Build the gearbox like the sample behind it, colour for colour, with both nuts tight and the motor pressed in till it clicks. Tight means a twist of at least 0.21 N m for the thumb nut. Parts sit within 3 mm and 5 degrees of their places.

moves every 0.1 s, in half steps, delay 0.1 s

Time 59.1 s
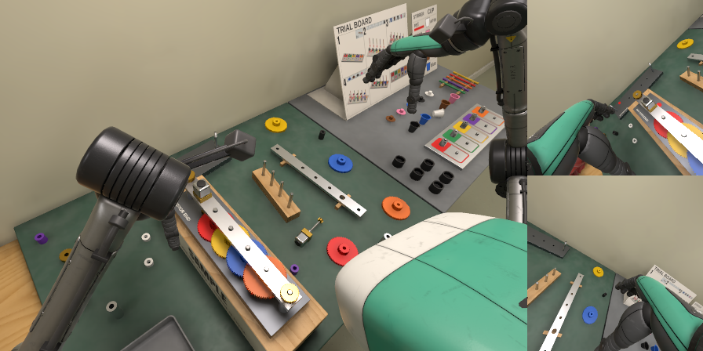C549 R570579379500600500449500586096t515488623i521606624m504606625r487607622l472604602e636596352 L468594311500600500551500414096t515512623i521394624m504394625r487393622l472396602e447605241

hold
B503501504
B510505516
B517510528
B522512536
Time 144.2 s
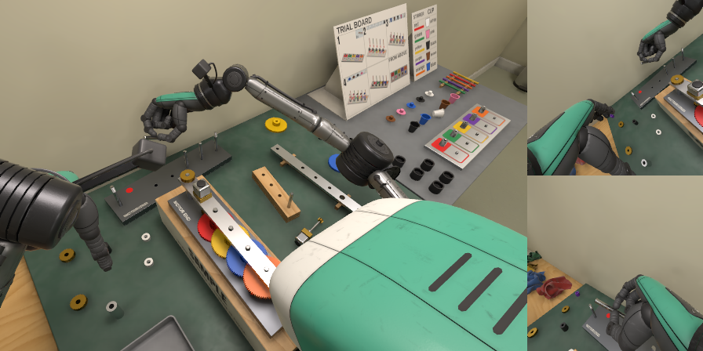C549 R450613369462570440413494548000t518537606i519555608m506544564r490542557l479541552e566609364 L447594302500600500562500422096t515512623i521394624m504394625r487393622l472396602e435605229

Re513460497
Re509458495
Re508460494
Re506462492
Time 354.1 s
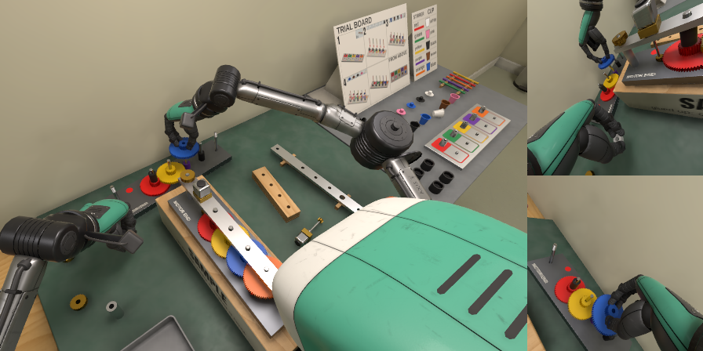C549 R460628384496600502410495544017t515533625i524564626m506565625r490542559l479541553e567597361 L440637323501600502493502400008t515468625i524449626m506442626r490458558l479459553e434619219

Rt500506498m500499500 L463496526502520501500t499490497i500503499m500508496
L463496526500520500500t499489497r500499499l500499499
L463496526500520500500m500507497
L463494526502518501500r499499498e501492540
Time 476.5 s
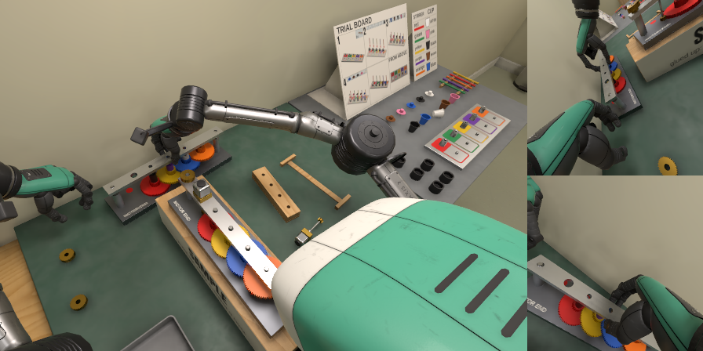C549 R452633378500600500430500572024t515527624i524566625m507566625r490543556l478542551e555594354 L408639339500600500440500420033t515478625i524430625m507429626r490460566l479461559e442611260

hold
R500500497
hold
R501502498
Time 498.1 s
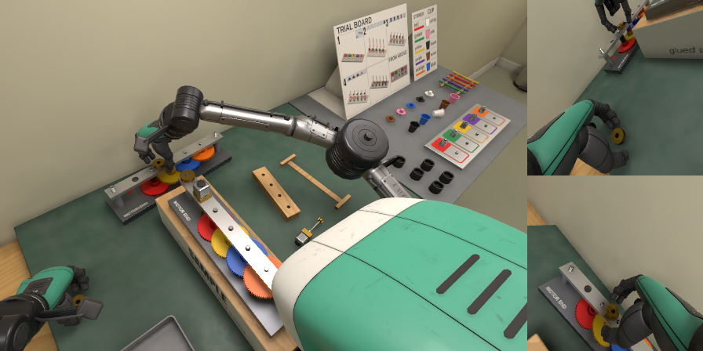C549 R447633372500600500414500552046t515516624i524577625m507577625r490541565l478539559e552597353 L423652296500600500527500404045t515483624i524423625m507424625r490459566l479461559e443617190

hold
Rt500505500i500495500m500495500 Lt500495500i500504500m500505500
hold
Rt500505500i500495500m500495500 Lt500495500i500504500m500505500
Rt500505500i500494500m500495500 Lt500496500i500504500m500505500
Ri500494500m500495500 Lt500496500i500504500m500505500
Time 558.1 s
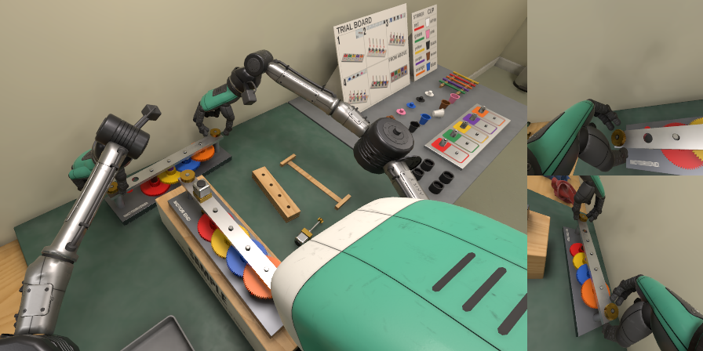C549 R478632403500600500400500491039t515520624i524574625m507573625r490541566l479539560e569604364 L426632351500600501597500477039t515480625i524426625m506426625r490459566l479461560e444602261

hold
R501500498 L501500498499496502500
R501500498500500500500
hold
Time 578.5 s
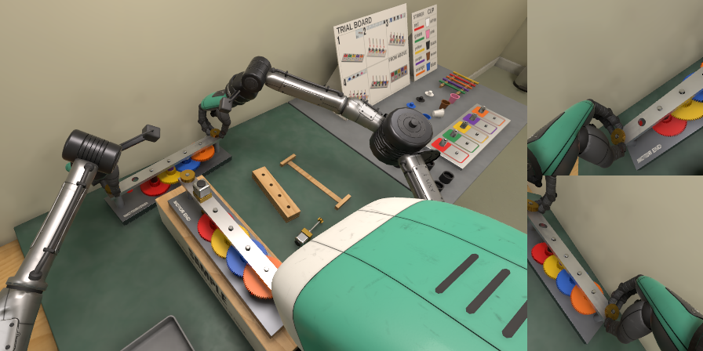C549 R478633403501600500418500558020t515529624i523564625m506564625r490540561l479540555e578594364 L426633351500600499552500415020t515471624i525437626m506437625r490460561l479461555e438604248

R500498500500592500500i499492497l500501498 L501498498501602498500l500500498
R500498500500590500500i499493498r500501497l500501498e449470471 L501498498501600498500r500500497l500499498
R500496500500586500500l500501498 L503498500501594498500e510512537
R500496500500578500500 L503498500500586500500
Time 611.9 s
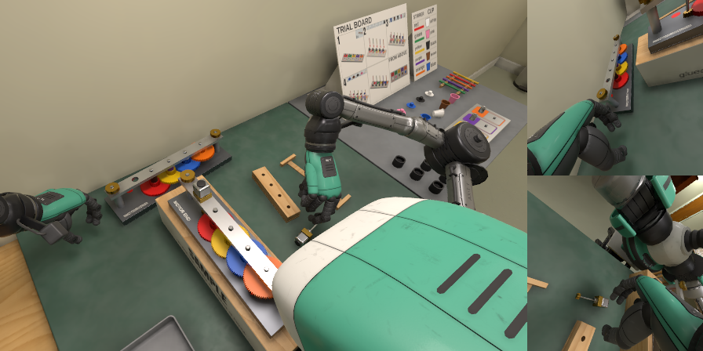C549 R535631343473596501544514411044t515517624i524576625m506577625r490540566l479539559e613604365 L417641329500600500473500404032t515477624i523430625m506430626r490459566l478460559e434614230

R500528472503468503500
R495534475502470501500e483500504
R494534479500474500500
R496530483500480500500
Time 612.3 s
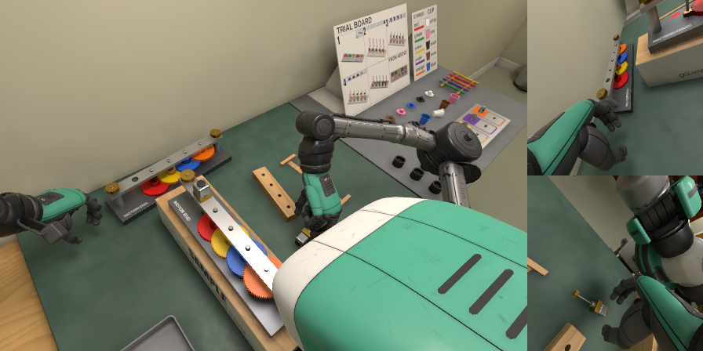C549 R535638337472596496564516425044t515517624i524576625m506577625r490540566l479539559e610604366 L417641329500600500473500404032t515477624i523430625m506430626r490459566l478460559e434614230

R497524487500486500500
R498514493500490500500
R500508497
R501502498500498500500
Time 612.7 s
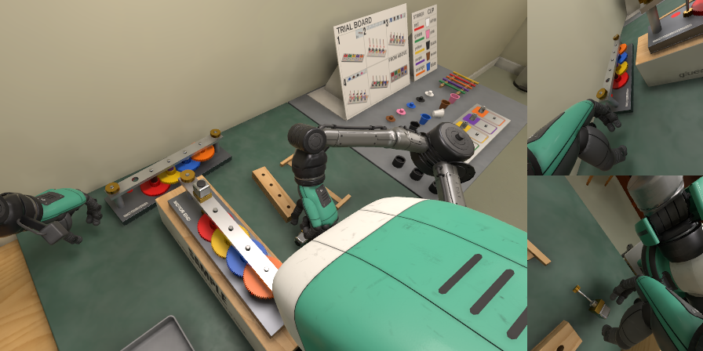C549 R534643335472596493571516432044t515517624i524576625m506577625r490540566l479539559e607606367 L417641329500600500473500404032t515477624i523430625m506430626r490459566l478460559e434614230

hold
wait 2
R500504500t500502500m500499500
R503510500500502500500t501510499i499496500m500496499r500500499l500500499
R503516500t500503500i500499500m500499500r500501500l500500501
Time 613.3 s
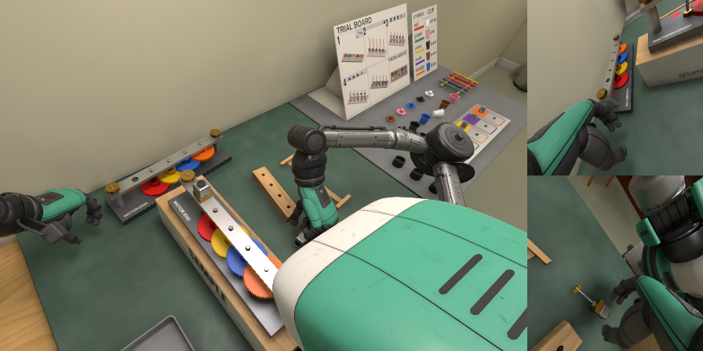C549 R534644335472596493571516432043t515518624i524576625m506576625r490540566l479539559e607606367 L417641329500600500473500404032t515477624i523430625m506430626r490459566l478460559e434614230

R503520500t501510498i499495499m500495499r500500498l500500499
R501522498t500496501i500501500m500500501r500500501l500500501
R500520500
R502516501m500502501
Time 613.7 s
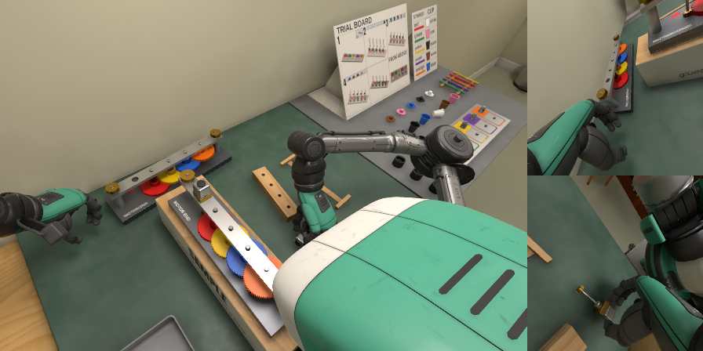C549 R535648334473596493571516431032t516525623i523572625m506572624r490540565l479539559e607608367 L417641329500600500473500404032t515477624i523430625m506430626r490459566l478460559e434614230

R502514501
R500510500
R501504498
R501502498
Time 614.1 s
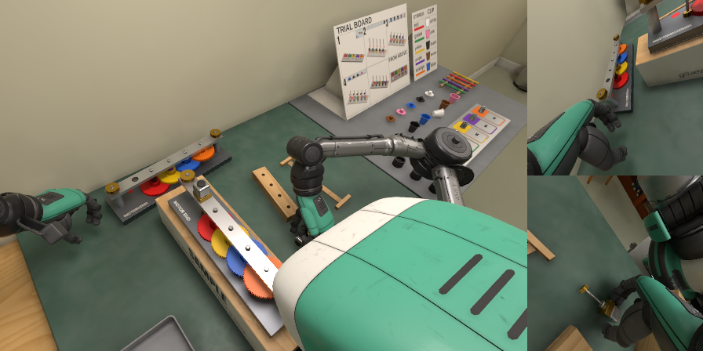C549 R535651335473596493571516431040t515520625i523574625m506574625r490540566l479539560e608609367 L417641329500600500473500404032t515477624i523430625m506430626r490459566l478460559e434614230

hold
Ri501501501
Ri501502501
Rt500504500i501499501m500497500
Rt500506500i500496500m500495500
Ri500495500m500495500
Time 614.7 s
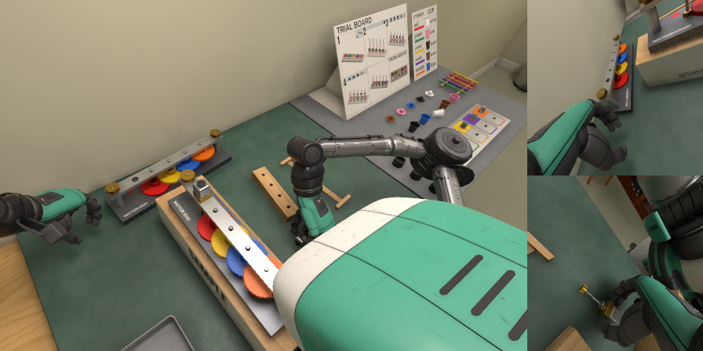C549 R535651334473596493571515431037t515521625i524573626m506573625r490540566l479539560e608609367 L417641329500600500473500404032t515477624i523430625m506430626r490459566l478460559e434614230

Rt500505500i500494500m500495500
Rt500505500i500495500m500495500
Ri500495500m500495500
Rt499500500i500495500m500495500
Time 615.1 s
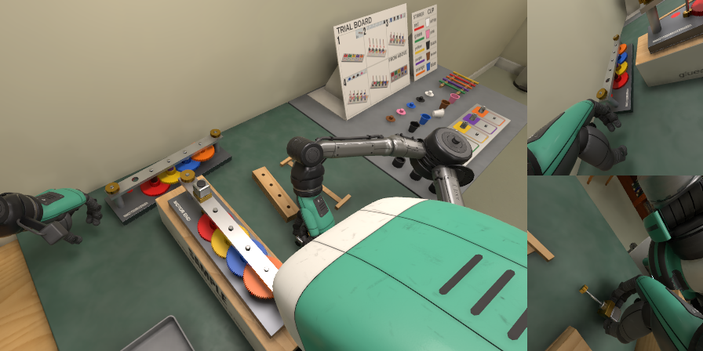C549 R535651335473596493571515431024t515527625i524566626m506566626r490540566l479539560e608609367 L417641329500600500473500404032t515477624i523430625m506430626r490459566l478460559e434614230

Rt500501500i500499500m500499500
Rt501511497i500496498m500496498r500500499l500500499
Rt502522493i499492497m500493496r500500497l501500497
Rt503528490i498488496m500489495
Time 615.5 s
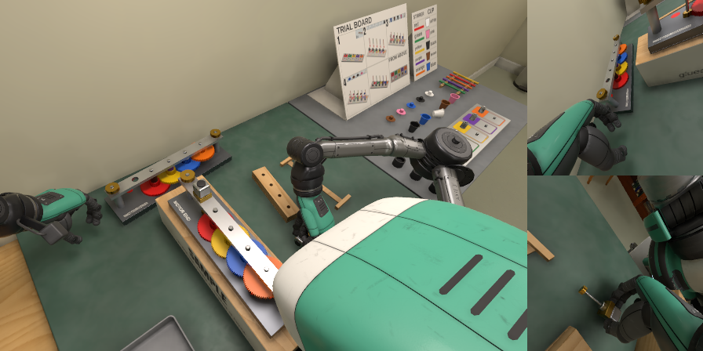C549 R535651335473596494571516431021t515528624i524565625m506564625r490540565l479539559e608609367 L417641329500600500473500404032t515477624i523430625m506430626r490459566l478460559e434614230

Rt502525491r500500497
Rm499488495r500500497l501500497
R500500500
Rr500500497
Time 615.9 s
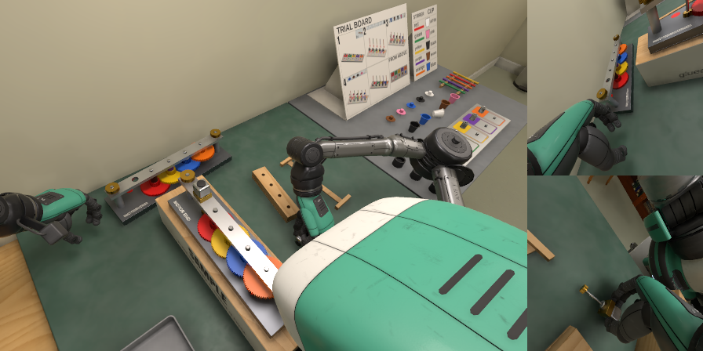C549 R535651335472596494571516431020t515530624i523565625m507564625r490540562l479539556e608609367 L417641329500600500473500404032t515477624i523430625m506430626r490459566l478460559e434614230

Rr500500497l500500498
hold
hold
Rr500501498l500501498
hold
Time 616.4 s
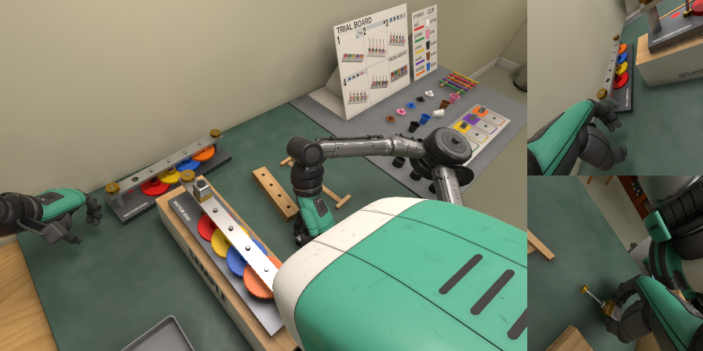C549 R535651335473596494571516431020t515530624i523565625m506565625r490540558l479540552e608609367 L417641329500600500473500404032t515477624i523430625m506430626r490459566l478460559e434614230

hold
R500502497r500501499l500501499
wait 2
R500498500r499501499l500501499
R500494500
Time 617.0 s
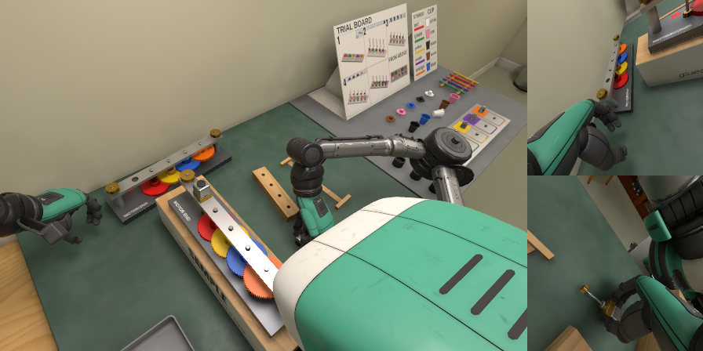C549 R535651335472596494571516431020t515530624i523564625m506564625r490541557l479541551e608609367 L417641329500600500473500404032t515477624i523430625m506430626r490459566l478460559e434614230

R500490500
R503486500
R503486500
R500484500
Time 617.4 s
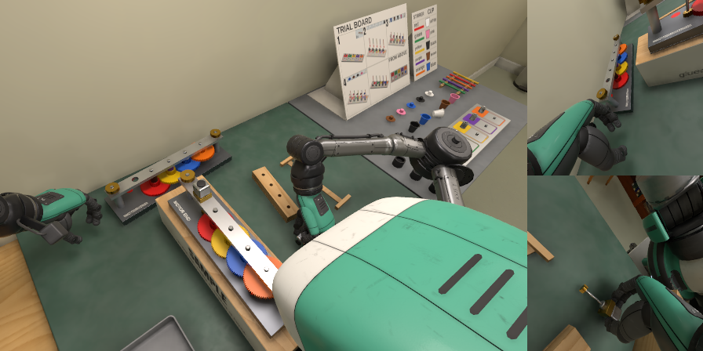C549 R535649335472596494571516431020t515530624i523565625m506564625r490542556l478542551e608609367 L417641329500600500473500404032t515477624i523430625m506430626r490459566l478460559e434614230

R500476500e498486499
R500468503500502500500
R503466513500504500500
R505468525500508500500
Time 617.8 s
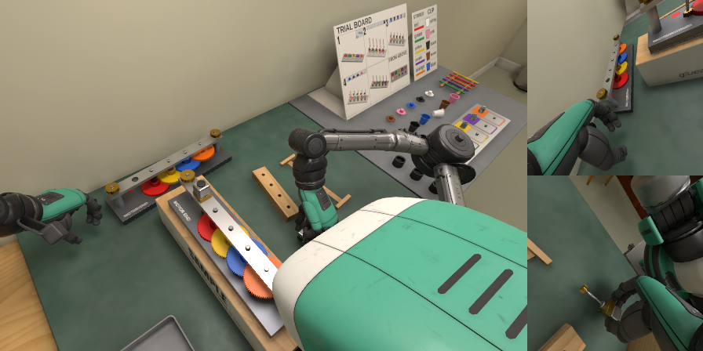C549 R535645335472596494570516431020t515530624i523565625m506564625r490542556l478542551e608607367 L417641329500600500473500404032t515477624i523430625m506430626r490459566l478460559e434614230

R507480548500518500500
R509492567500524500500
R512500580500526500500
R513500584500528500500e529502493
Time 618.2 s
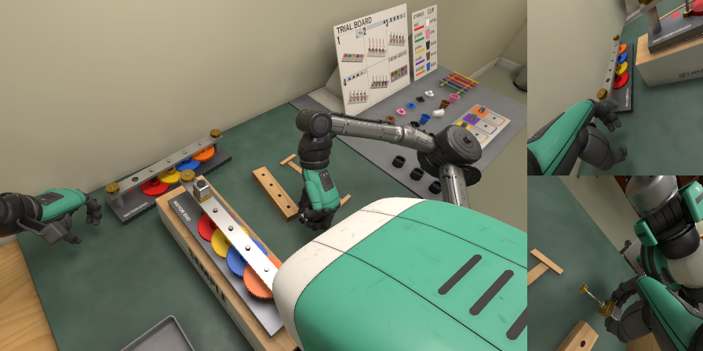C549 R537640347472596497560515421020t515530624i523565625m506564625r490542556l478542551e613607366 L417641329500600500473500404032t515477624i523430625m506430626r490459566l478460559e434614230

R516500584500528500500
R515498582500528500500
R513496584502528501500
R513498584503530500500
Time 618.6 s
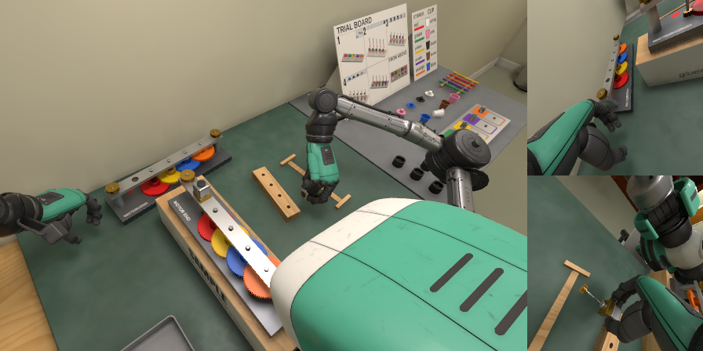C549 R539640364472596502544515411020t515530624i523565625m506564625r490542556l478542551e616608365 L417641329500600500473500404032t515477624i523430625m506430626r490459566l478460559e434614230

R512500583501530498500
R512502583501528498500e497496500
R515502582503528500500
R515502582503528500500
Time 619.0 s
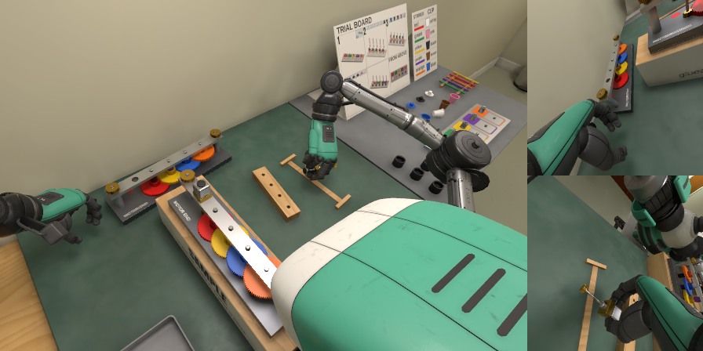C549 R543640383473596508524514404020t515530624i523565625m506564625r490542556l478542551e617608365 L417641329500600500473500404032t515477624i523430625m506430626r490459566l478460559e434615230

R513502581502528501500
R513500581503528500500
R513500578501528498500
R514504574501526498500
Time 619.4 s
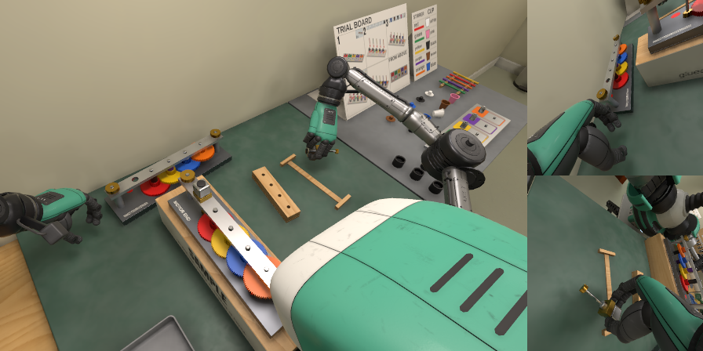C549 R547641403476596514500515401020t515530624i523565625m506564625r490542556l478542551e612608367 L417641329500600500473500404032t515477624i523430625m506430626r490459566l478460559e434615230

R509514557503520500500e479496503
R503526537503514500500
R500530518
R501532508
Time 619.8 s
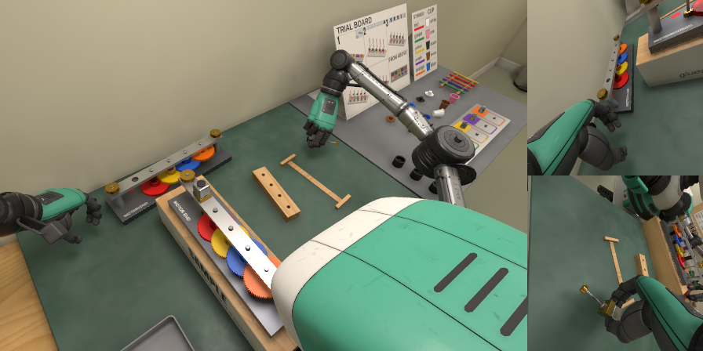C549 R549645414478596518486515402020t515530624i523565625m506564625r490542556l478542551e608609367 L417641329500600500473500404032t515477624i523430625m506430626r490459566l478460559e434614230

R500522503502500501500
R501514498
hold
hold
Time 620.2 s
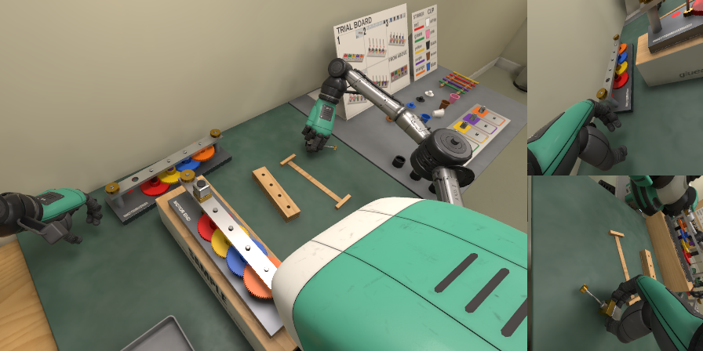C549 R549650415478596518486515402020t515530624i523565625m506564625r490542556l478542551e609610367 L417641329500600500473500404032t515477624i523430625m506430626r490459566l478460559e434614230

R500498500
hold
hold
R498500499
R498504499
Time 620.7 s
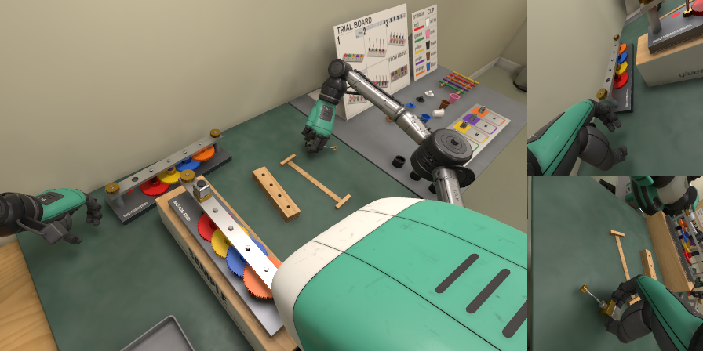C549 R549650415478596518486515402020t515530624i523565625m506564625r490542556l478542551e609610367 L417641329500600500473500404032t515477624i523430625m506430626r490459566l478460559e434614230

hold
R501502498
R501502498
hold
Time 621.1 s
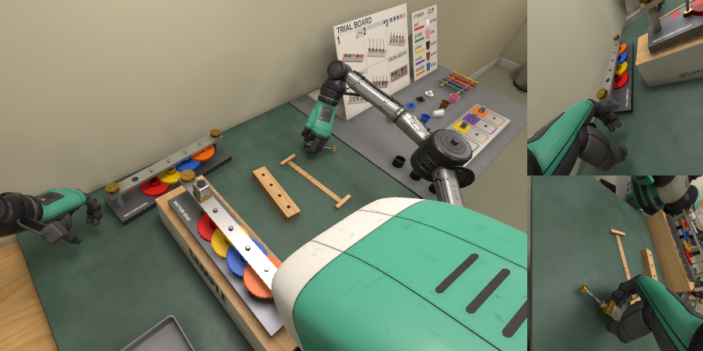C549 R548651415478596518486516402020t515530624i523565625m506564625r490542556l478542551e609611367 L417641329500600500473500404032t515477624i523430625m506430626r490459566l478460559e434614230

hold
hold
R500500500t501512497i500494498m500494498
Rt501500500i500499500m500499500
Rt500499500i500501500m500501500
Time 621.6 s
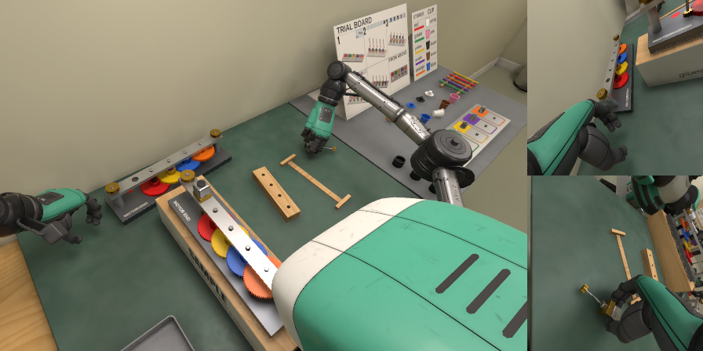C549 R548651415478596518486515402021t515529624i523565625m506565625r490542556l478542551e609611367 L417641329500600500473500404032t515477624i523430625m506430626r490459566l478460559e434614230

Rt500499500i500502500m500502500
Rt500499500i500503500m500503500
Rt500498500i500503500m500503500
Rt500491500i500510500m500508500r500500503l500499503
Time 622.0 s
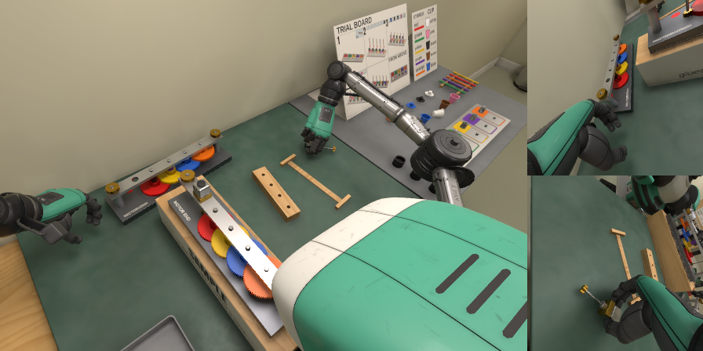C549 R548651415478596518486515402026t515527624i523567625m506568625r490542556l478542551e609611367 L417641329500600500473500404032t515477624i523430625m506430626r490459566l478460559e434614230

Ri500512500r500499504
Ri500512500r500498508l501498506
Ri501509500m500502500l500499503
hold
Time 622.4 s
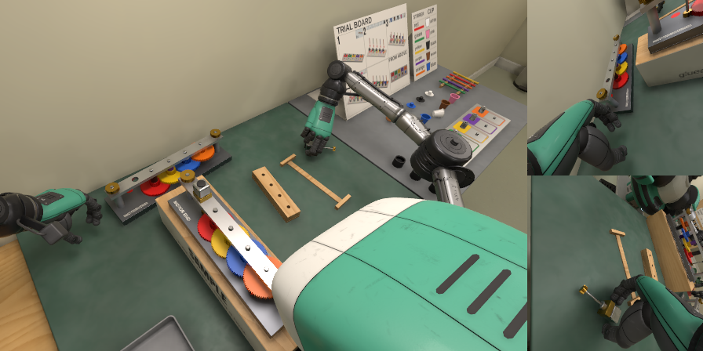C549 R548651415478596518486515402042t515518624i523577625m506575625r490540563l478540556e609611367 L417641329500600500473500404032t515477624i523430625m506430626r490459566l478460559e434614230

Ri501505501r500500502l500500502
Ri501504501r500500502
hold
Rl500500502
Ri501503501
hold
R500498500l501499501
R500494500i501503501
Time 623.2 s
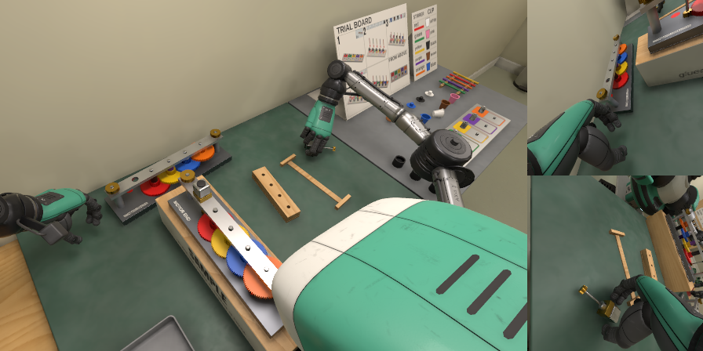C549 R548651415478596518486515402043t515518624i524577626m506575625r490540566l478540559e609611367 L417641329500600500473500404032t515477624i523430625m506430626r490459566l478460559e434614230

R500482500500502500500i501501500
R501466498i500497500
R500460497500506500500i499495499
R498464499500512500500
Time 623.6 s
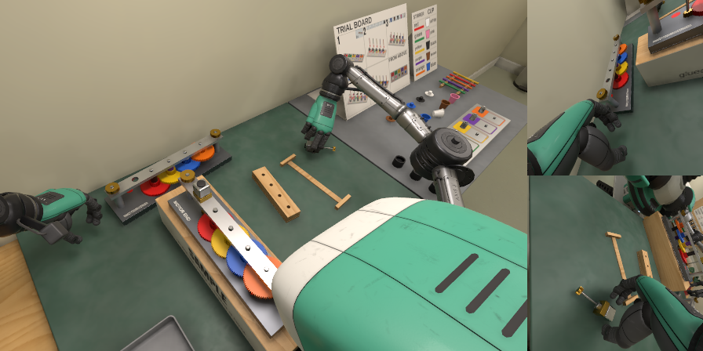C549 R548646415478596518485515402044t515518624i524578626m506575625r490540566l479539560e608610367 L417641329500600500473500404032t515477624i523430625m506430626r490459566l478460559e434614230

R500476500499520502500
R500488500497528503500e524494494
R500496500497534503500
R502498501497536503500
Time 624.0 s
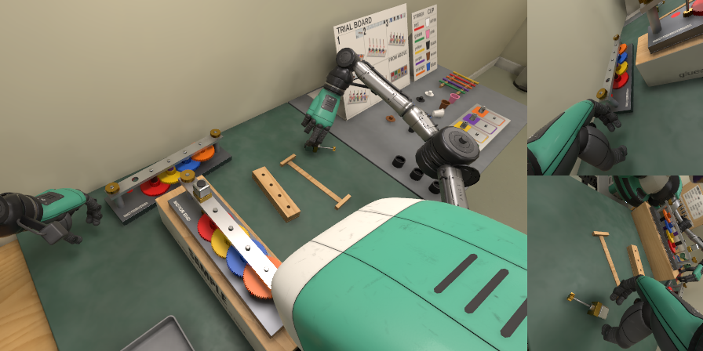C549 R548641415481596521468514406042t515518624i523575625m506575625r490540566l479539560e611608367 L417642329500600500473500404032t515477624i523430625m506430626r490459566l478460559e434614230

R502498501496536505500
R500498500496536505500
R498498499497536503500
R498498499497536503500
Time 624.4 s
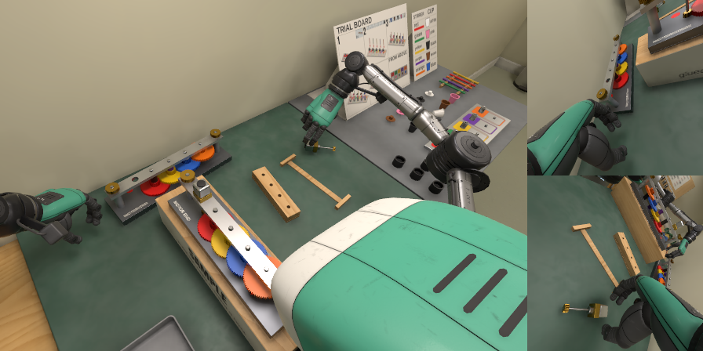C549 R548641415485596523443510418042t515518624i523575625m506575625r490540566l479539560e617609365 L417641329500600500473500404032t515477624i523430625m506430626r490459566l478460559e434614230

R500498500497538503500
R500498500497538503500
R500498500497536503500
R500498500496536505500e526498488
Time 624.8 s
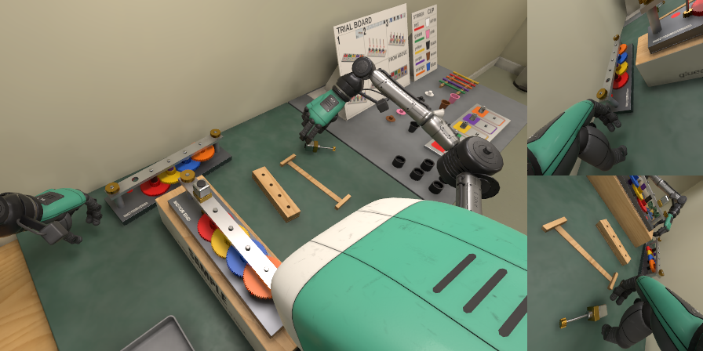C549 R548641415490596525420507440042t515518624i523575625m506575625r490540566l479539560e625611362 L417641329500600500473500404032t515477624i523430625m506430626r490459566l478460559e434614230

R500498500496536505500
R500496500497536503500
R499500502496536502500
R497498503497536503500
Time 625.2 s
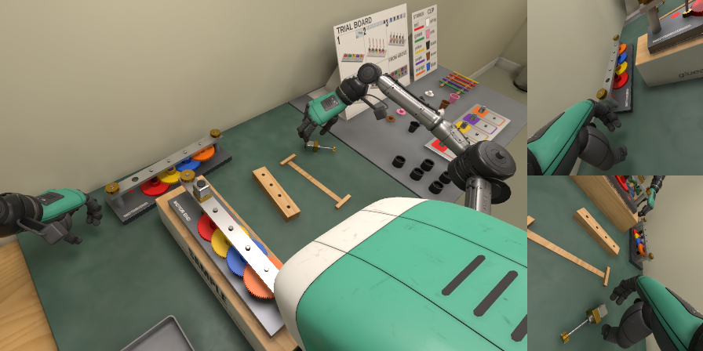C549 R548641416495597524407504465042t515518624i523575625m506575625r490540566l479539560e630611359 L417641329500600500473500404032t515477624i523430625m506430626r490459566l478460559e434614230

R499498502497536503500
R500496497497536503500
R498496499497536503500
R499496502497536503500
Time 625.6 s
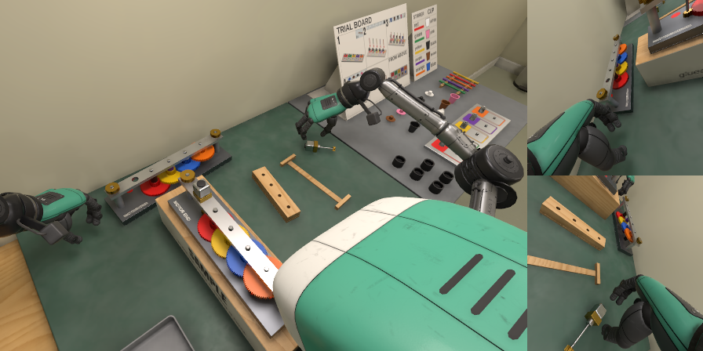C549 R548640416499597523401502488042t515518624i523575625m506575625r490540566l479539560e633611358 L417641329500600500473500404032t515477624i523430625m506430626r490459566l478460559e434614230

R499498502499536502500
R498498499500536500500
R498500499500528500500
hold
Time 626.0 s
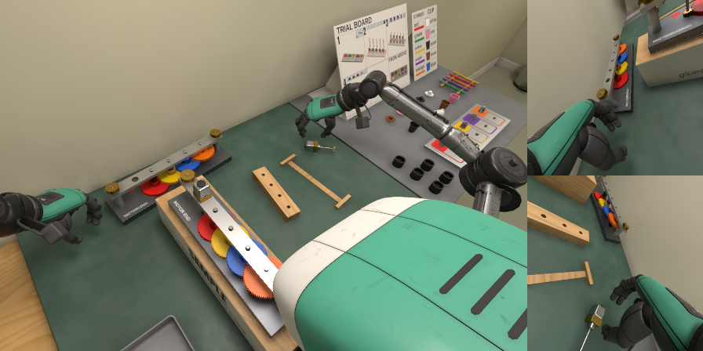C549 R548640416504598521401501517042t515518624i523575625m506575625r490540566l479539560e635612356 L417641329500600500473500404032t515477624i523430625m506430626r490459566l478460559e434614230

R500500500
hold
hold
R501500498503516497500
R498500499506530492500
